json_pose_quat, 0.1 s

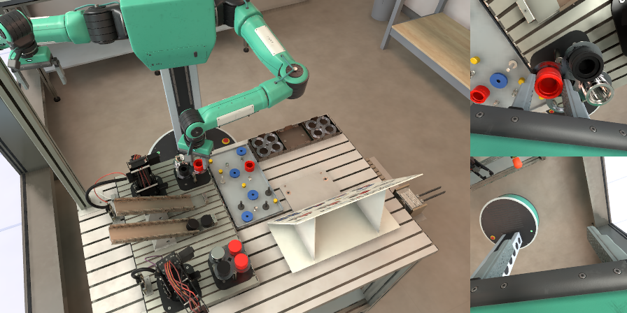R 294 -449 1169, -1 -1 -100, 0 -100 1, 110. L 551 6 918, 0 0 -100, -50 -86 0, 39. Base. Camera 1331 -14 1926, -61 12 -78, 21 98 -1
{"right": {"position": [0.294, -0.449, 1.169], "rotation": [0.004, 1.000, 0.000, -0.005], "gripper": 0.110}, "left": {"position": [0.551, 0.006, 0.918], "rotation": [0.002, -0.966, 0.260, 0.001], "gripper": 0.039}, "base": [0.000, 0.000, 0.000]}

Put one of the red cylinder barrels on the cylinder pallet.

{"right": {"position": [0.295, -0.449, 1.169]}, "left": {"position": [0.551, 0.006, 0.916], "gripper": 0.054}}
